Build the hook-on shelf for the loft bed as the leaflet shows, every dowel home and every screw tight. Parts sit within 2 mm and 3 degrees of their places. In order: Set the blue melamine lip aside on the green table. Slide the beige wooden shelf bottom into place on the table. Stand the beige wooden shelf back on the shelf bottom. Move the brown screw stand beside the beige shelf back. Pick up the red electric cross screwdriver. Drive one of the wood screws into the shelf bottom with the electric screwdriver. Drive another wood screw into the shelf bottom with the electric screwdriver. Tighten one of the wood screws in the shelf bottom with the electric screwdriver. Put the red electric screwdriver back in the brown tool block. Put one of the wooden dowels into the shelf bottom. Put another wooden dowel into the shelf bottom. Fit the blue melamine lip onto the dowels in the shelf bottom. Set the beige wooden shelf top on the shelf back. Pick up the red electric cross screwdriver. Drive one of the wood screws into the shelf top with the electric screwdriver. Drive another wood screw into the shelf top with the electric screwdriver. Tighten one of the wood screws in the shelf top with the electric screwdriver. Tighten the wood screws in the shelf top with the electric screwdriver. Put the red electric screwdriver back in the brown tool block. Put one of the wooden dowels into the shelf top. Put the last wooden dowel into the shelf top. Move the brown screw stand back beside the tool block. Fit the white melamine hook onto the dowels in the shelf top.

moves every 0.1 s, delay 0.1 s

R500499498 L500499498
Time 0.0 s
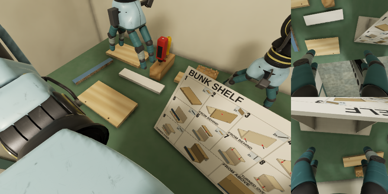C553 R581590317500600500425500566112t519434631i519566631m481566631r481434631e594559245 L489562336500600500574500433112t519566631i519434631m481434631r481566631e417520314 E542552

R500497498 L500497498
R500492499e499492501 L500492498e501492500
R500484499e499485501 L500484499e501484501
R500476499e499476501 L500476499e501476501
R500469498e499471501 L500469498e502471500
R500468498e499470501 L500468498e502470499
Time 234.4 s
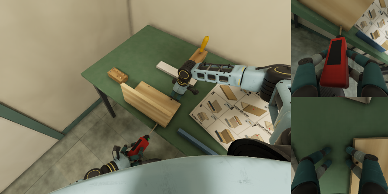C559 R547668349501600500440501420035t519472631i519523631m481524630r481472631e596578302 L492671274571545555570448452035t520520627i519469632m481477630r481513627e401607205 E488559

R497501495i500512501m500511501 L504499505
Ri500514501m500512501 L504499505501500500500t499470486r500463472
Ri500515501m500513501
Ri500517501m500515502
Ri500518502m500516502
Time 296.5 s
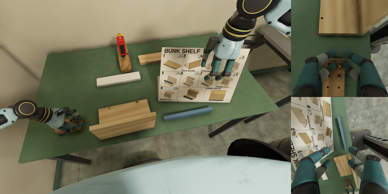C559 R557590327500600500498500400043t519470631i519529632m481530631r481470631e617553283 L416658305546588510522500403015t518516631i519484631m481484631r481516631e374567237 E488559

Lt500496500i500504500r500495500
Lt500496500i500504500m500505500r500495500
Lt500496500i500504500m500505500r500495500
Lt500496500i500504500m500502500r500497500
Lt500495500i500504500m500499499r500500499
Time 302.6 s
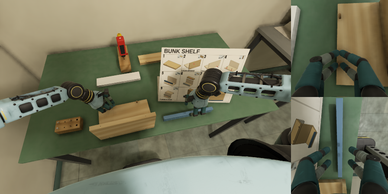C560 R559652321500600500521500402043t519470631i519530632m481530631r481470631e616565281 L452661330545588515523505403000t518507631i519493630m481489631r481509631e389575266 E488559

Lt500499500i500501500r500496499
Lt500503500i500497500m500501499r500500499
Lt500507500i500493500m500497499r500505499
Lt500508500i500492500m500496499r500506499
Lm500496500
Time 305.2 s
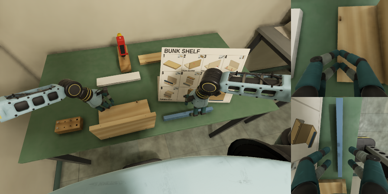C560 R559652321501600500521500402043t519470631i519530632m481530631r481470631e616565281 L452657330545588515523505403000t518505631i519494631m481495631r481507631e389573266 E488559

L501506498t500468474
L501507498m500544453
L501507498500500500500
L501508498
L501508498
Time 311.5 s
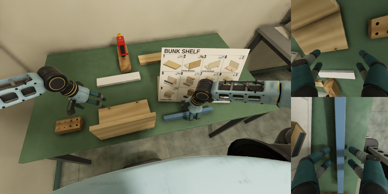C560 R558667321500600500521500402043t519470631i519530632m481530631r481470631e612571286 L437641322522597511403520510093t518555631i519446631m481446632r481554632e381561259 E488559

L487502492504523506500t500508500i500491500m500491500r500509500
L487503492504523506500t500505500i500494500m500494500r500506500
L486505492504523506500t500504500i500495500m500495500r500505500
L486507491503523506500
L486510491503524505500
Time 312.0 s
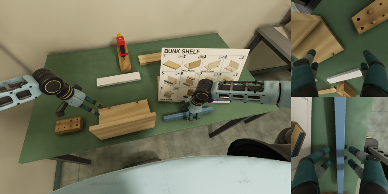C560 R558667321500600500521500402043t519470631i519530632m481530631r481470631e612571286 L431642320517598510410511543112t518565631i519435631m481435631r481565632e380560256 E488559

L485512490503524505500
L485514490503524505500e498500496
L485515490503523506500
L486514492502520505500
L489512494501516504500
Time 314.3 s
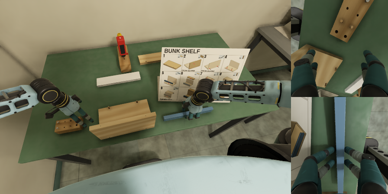C559 R558667321500600500521500402020t519481631i519518632m481519631r481480631e613571286 L423650315511599509438500579112t518566631i519434631m481434631r481566632e378561253 E488559

Rt500505500i500493499m500494500r500505500
Rt499500500i500499499m500499500r500505500
Rt500508497i500487495m500488495r500510496
Rt500522489i500467481m500468481r500531483
Rt500533479i500453462m500454463r500544465
Rt500535475i500451455m500452456r500547458
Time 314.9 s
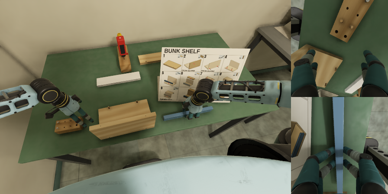C560 R558667321500600500521500402011t519486631i519513631m481513631r481486631e613571286 L423650315511599509438500579112t518566631i519434631m481434631r481566632e378561253 E488559

Rt500534476m500453457r500546459
Rt500534477
Rt500533478
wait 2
R500492499
R500483499
R500472499
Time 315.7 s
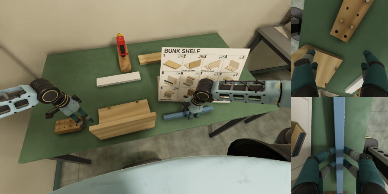C560 R558665321500600500521500402010t519487630i519513631m481513631r481487630e613570285 L423650315511599509438500579112t518566631i519434631m481434631r481566632e378561253 E488559

R501465498
R501465498
R500470498
R500481499
hold
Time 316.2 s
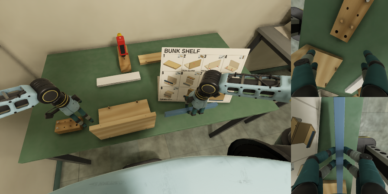C559 R559653321500600500521501402010t519487630i519513631m481513631r481487630e616566282 L423650315511599509438500579112t518566631i519434631m481434631r481566632e378561253 E488559

hold
R500499499
hold
hold
R493490505
R484480512499499500500
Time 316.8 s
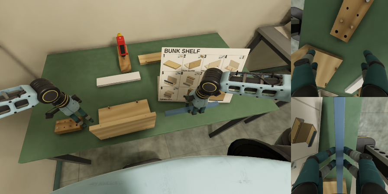C559 R559652321500600500521500402010t519487630i519513631m481513631r481487630e616565281 L423650315511599509438500579112t518566631i519434631m481434631r481566632e378561253 E488559

R468471519
R454469521499499499500e474503537
R442475520
R435483517
R431492513500499500500
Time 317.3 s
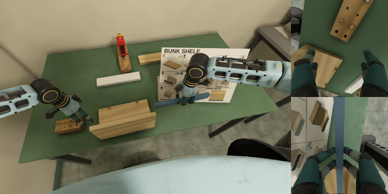C560 R540641329501600499522499402010t519487630i519513631m481513631r481487630e605567296 L423650315511599509438500579112t518566631i519434631m481434631r481566632e378561253 E488559

R429496509t500533479i500451454m500453456
R428500506e442512536
R429503503
R430507501
R431509500500499501500
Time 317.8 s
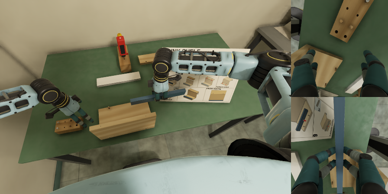C560 R513641333501600498523498403010t519487630i519513631m481513631r481487630e586572309 L423650315511599509438500579112t518566631i519434631m481434631r481566632e379561253 E488559

R430512500
R430513500
R429514499
R432514498e429507496
R442519498
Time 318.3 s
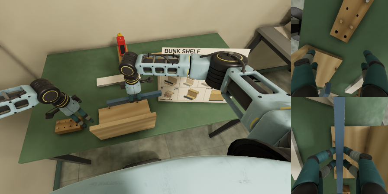C560 R484647333501600497524497403010t519487630i519513631m481513631r481487630e559577314 L423650315511599509438500579112t518566631i519434631m481434631r481566632e379561252 E488559

R456523498
R474523499501500501500
R488519500
R497512501
hold
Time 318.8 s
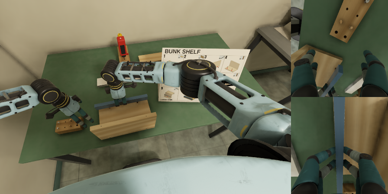C560 R469655333501600497524497403010t519487630i519513631m481513631r481487630e539581310 L423650315511599509438500579112t518566631i519434631m481434631r481566632e379561253 E488559

hold
hold
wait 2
R502499499
R503499499
hold
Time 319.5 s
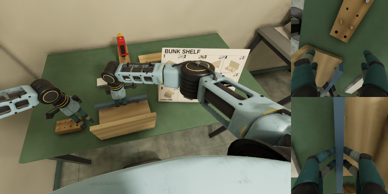C560 R469656333501600498524498403010t519487630i519513631m481513631r481487630e538581310 L423650315511599509438500579112t518566631i519434631m481434631r481566632e379561253 E488559

R503499500
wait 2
R501499499
hold
R501500499
R501502500500499500500t500532480i500451453
R501503501
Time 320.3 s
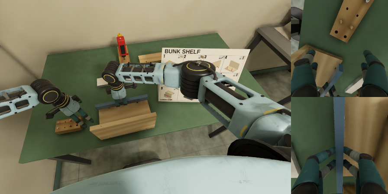C560 R469657333501600498524498403010t519487630i519513631m481513631r481487630e538582310 L423650315511599509438500579112t518566631i519434631m481434631r481566632e379561253 E488559

R501503501
R501502501499500500500
hold
hold
hold
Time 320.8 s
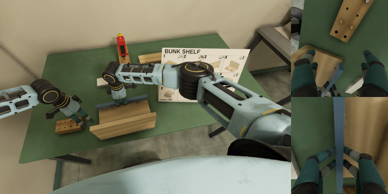C560 R469658334501600497524497403010t519487630i519513631m481513631r481487630e537582309 L423650315511599509438500579112t518566631i519434631m481434631r481566632e379561253 E488559

hold
R501500499
R502501499500500499500
R501502499
R501502499
R501502499
hold
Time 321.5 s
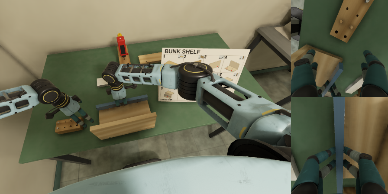C560 R469659334502600496524496403010t519487630i519513631m481513631r481487630e536582309 L423650315511599509438500579112t518566631i519434631m481434631r481566632e379561253 E488559

R501501499
R501501500
R501501500
R501501500
hold
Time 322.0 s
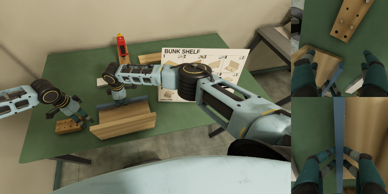C559 R469659334501600496524496403010t519487630i519513631m481513631r481487630e536583309 L423650315511599509438500579112t518566631i519434631m481434631r481566632e379561253 E488559

hold
R501502500
R501503500
R501505500
R501506500
R501508500
R501509500
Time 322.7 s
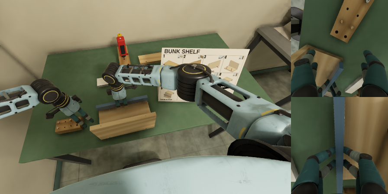C559 R469660335501600496524496403010t519487630i519513631m481513631r481487630e536583309 L423650315511599509438500579112t518566631i519434631m481434631r481566632e379561253 E488559

R501509500
R501509500t500533477i500452455m500453457
R501508500
R501506500
R501503500
R501501500 L501500501t500495500i500505500m500505500r500495500
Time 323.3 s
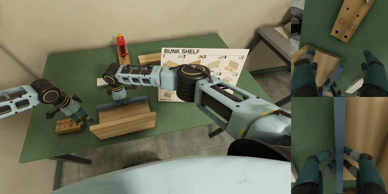C559 R468661335501600496524496403010t519487629i519513631m481513631r481487630e535583309 L423650315511599509438500579112t518566631i519434631m481434631r481566632e379561254 E488559

R501499500 L505498504499504501500
Rt500526485i500459470m500460471r500538473 L511495507499508502500t500491500i500510500m500510500r500490500
R501498500t500510496i500484493m500484493r500515494 L518492513498513504500t500489499i500511499m500510499r500490499
Rt500499500i500501500m500501500r500499500 L523490517498516505500t500489499i500511499m500510499r500490499
R502494500t500497500i500503500m500503500r500497500 L527490519498519506500t500489499i500511499m500510499r500490499
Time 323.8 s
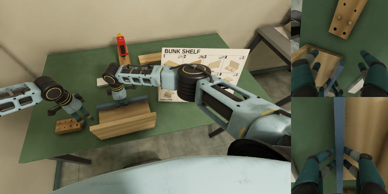C559 R469660334501600496524496403011t519487630i519514632m481514631r481487630e536583308 L426649317510599507444500583095t518555631i519444632m481444632r481556632e381561257 E488559

R503490500t500500499i500499500m500499500r500500499 L529491520498520506500t500487500i500512500m500511500r500489500
R507484500t500499499i500500499m500500499r500499499 L533494520498519506500t500487500i500513500m500512500r500488500
R513481501501500501500t500497502i500496499m500498500r500499501 L537498520498518505500t500487500i500513500m500512500r500488500
R524483503t500501500i500490496m500492497r500505499 L538504517498514504500t500488500i500512500m500512500r500489500
R534488505501500501500t500508498i500482493m500483494r500514495e536493512 L537509514499510503500t500495500i500505500m500505500r500495500e532506530
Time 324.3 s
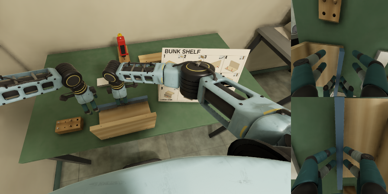C560 R471656335501600497524497403016t519484630i519516632m481517631r481484630e539582310 L438647325503600501469499595058t518536631i519461631m481460631r481540631e391561271 E488559

R540492507501501500500t500520491i500469482m500469483r500530484 L531512510t500495500i500505500m500505500r500495500
R540494507502501500500t500501502i500500502m500499502r500500502 L523511506t500495500i500505500m500505500r500495500
R535495507t500498503i500505505m500503504r500497504 L513507503501501500500r500495500
R528495506501500500500i500504504m500502503 Lt500495500i500505500m500505500r500495500
R517497504t500503501i500500502m500498501r500502501 Lt500496500i500505500m500505500r500495500
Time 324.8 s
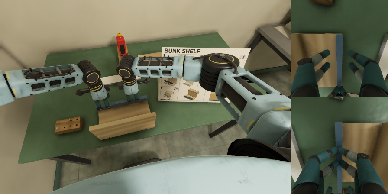C560 R485651337500600500524500403000t519489630i519505629m481507630r481491630e555578313 L449650329500600500477500597039t518526631i519470631m481469631r481532631e400563279 E488559

Rt500504501i500498501m500497501r500504501 L500500499500500500500t500496500i500505500m500505500r500494500
R503500500t500505500m500497500r500504500 Lt500496500i500505500m500505500r500494500
Rt500505499i500498499r500504499 Lt500496500i500505500m500505500r500494500
Rt500513494i500482490m500481490r500518490 Lt500496500i500505500m500505500r500494500
Rt500524485i500465474m500465474r500535475 Lt500496500i500505500m500505500r500494500
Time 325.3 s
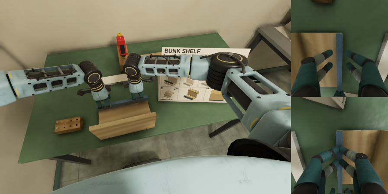C560 R489651339500600500524500403000t519492632i519506632m481506632r481492632e559578314 L450650330500600500478500597026t518520631i519477631m481475631r481524631e401563279 E488559

Rt500532474i500455455m500455454r500545456 Lt500496500i500505500m500505500r500494500
Rt500533474i500455453m500455453r500545454 Lt500496500i500505500m500505500r500494500
R499499499m500455452 Lt500496500i500505500m500505500r500494500
Rt500531475i500455452 L501499499t500496500i500505500m500505500r500494500
Lt500496500i500505500m500505500r500494500
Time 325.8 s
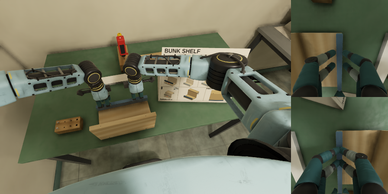C560 R489651339500600500524500403000t519496629i519504631m481504631r481495630e559578314 L449650330500600500478500597013t518513631i519484631m481482631r481515631e401563279 E488559

Lt500496500i500505500m500505500r500494500
R501500499 Lt500496500i500505500m500505500r500494500
Lt500496500i500505500m500505500r500494500
Lt500496500i500505500m500505500
L500501499i500505500m500505500
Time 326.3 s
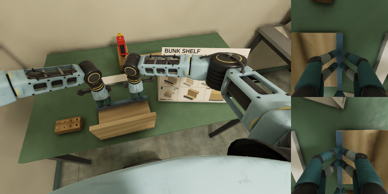C560 R489651339500600500524500403000t519496629i519504631m481504631r481495630e559578314 L450650330500600500478500597000t518507631i519491631m481490631r481507631e401563280 E488559

R501502499 L500503499t500499500i500501499m500502499r500498499
R500504499 L500505499t500490495i500516492m500515492r500484491
R500507499 L501507498t500478486i500533477m500532478r500467476
R500507499 L501508498t500468476i500544459m500544460r500457458
R500506499 L501507498t500467474i500545454m500545455r500456453
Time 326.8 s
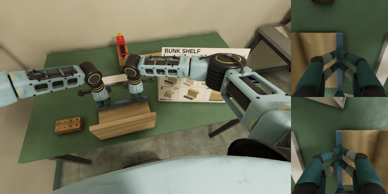C560 R489652339500600500524500403000t519496629i519504631m481504631r481495630e558578314 L450652330500600500478500597000t518504630i519494631m481493630r481504631e401564280 E488559

R500506499 L501507499r500456453
R500506499 L501506499
R500507499 L501507499
R500507499 L501508500
R500509499 L500510500
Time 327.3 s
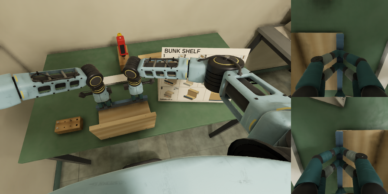C559 R489655339500600500524500403000t519496629i519504631m481504631r481495630e558580313 L450655330500600500478500597000t518503629i519495631m481494630r481503630e402565280 E488559

R500512499i500455453m500456453 L500513500
R500513499 L500514500
R500514499 L500515500
R500515499 L500516500
R501516499 L500517499
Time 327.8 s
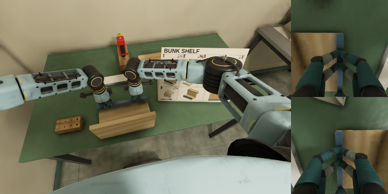C559 R488657340500600500523500403000t519495629i519504630m481503630r481495630e556581314 L449656331500600501478499597000t518503629i519495630m481494630r481503630e402567282 E488559

R501517499m500456453 L499519499
R500519499 L499521499
R500520499 L500521499
R500520499 L500521500
R500520499 L500522500
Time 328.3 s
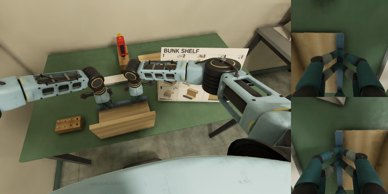C559 R488658341499600501523501403000t519495630i519504630m481503630r481495630e555582315 L449658332500600501477499597000t518504630i519495630m481494630r481503630e402568283 E488559

hold
R499503505499500500500 L499503505499500500500
Ri500456454 Lt501472479i500540463m500540464r500460462
Lt501485492i500524485m500524485r500477485
Rt500530477i500456457m500457457r500544458 L499504502t501500500i500503499m500504499r500499499
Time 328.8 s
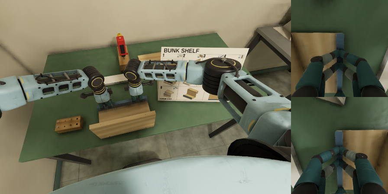C559 R488658340499600501523501403000t519495629i519504630m481503630r481495630e556581314 L449657332500600501477499597000t518504630i519495630m481494630r481503630e403568282 E488559

Rt500527481i500459463m500460463r500541464 Lt500504502i500498501m500498501r500505501
Rt500525484i500461468m500462468r500538469 Li500498501
R500494501500502500500t500522487i500466474m500467474r500534475 L499498500t500502500
R500481500500506500500t500510495i500482489m500483489r500518489 L499491500t500497500i500501501m500501501r500497500
R501465499501512500500t500497500i500503499m500503499r500499499 L498478500502497500500t500493497i500507497m500507497r500491496
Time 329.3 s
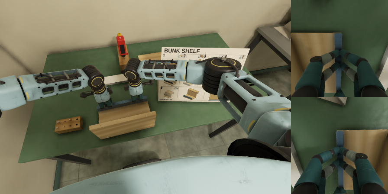C559 R488658340500600500523500403000t519495630i519504631m481504631r481494630e556581313 L449657332500600501477499597000t518508631i519493631m481493631r481508631e403568281 E488559

R503453496501518500500t500496501i500505500m500505500r500496500 L497466498504494499500t500484492i500522488m500522488r500477487
R506451493500522500500t500492501i500509501m500509501r500492501 L495465497506489499500t500488494i500518490m500518490r500482490
R508454493500524500500t500496501i500505501m500505501r500496501 L494473497508484498500t500496498i500508496m500508496r500492496e485485490
R509460494499525500500t500493501i500508501m500508501r500492501 L492483499509480498500t500506501i500496500m500496500r500505500
R508465496499525500500t500498500i500503500m500503500r500497500 L492489500509478498500t500504501m500497501r500504501
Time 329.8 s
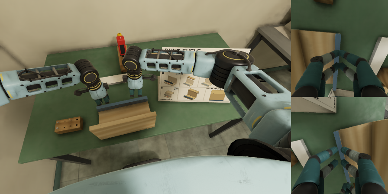C560 R490641339500600501498501400007t519488631i519511631m481511631r481488631e562575315 L448646331500600507467494594000t518505630i519494631m481494630r481505630e397562277 E488559

R508468496499525500500t500493500i500507500m500507500r500493500 L491490500509478498500t500508501i500492501m500492501r500509501
R508469495499524500500t500498500i500502500m500502500r500498500 L491489500509478498500t500503500i500497500m500497500r500503500
R509469495500524500500t500493500i500507500m500507500r500493500 L489486500510479497500t500508500i500492500m500491500r500509500
R509470495500524500500t500498500i500502500m500502500r500498500e508488502 L488484501510479497500t500502500i500498500m500498500r500502500
R510471495500525500500t500494500i500507500m500507500r500493500 L485482501511479496500t500509500i500490500m500490500r500510500
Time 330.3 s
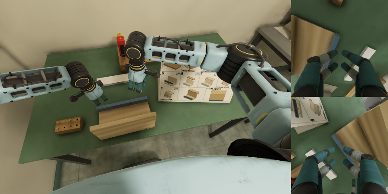C560 R493627337499600501463501407020t519481631i519518631m481518631r481482631e567571315 L444642332499598520439483578010t519513631i519487631m481487631r481513631e391560272 E488559

R512471494499525500500t500499500i500502500m500502500r500498500 L482481502510479495500t500502500i500497500m500497500r500502500
R514473494499524500500t500494500i500507500m500507500r500493500 L479479502510479494500t500511500i500488500m500488500r500511500
R516474494499524500500t500498500i500502500m500502500r500498500 L477477501510480494500t500503500i500498500m500498500r500502500
R518476493499524499500t500493500i500507500m500507500r500493500 L476474501511480493500t500512500i500487500m500487500r500513500e483493474
R520478492499524499500t500499500i500502500m500502500r500498500 L474472502511480493500t500503500i500497500m500497500r500503500
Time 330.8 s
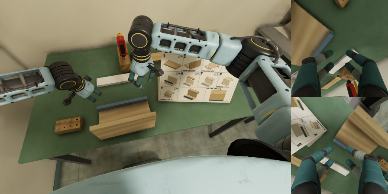C560 R498615335499600501433500426034t519475631i519525632m481525632r481475631e572567315 L436633333498594535418479552031t519524631i519477631m481477631r481523631e384558263 E488559

R523480492499524499500t500493500i500507500m500507500r500493500 L472469503511480492500t500512500i500487500m500487500r500513500
R526482492500524500500t500499500i500502500m500502500r500498500 L471468503510481491500t500504500i500497500m500497500r500503500
R530483492500525500500t500493500i500508500m500507500r500493500 L470467503510481491500t500512500i500488500m500487500r500513500
R534485491500525500500t500498500i500502500m500502500r500498500 L469465503511481490500i500490500
R537488491499524500500t500493500i500508500m500508500r500492500 L468464503511481490500
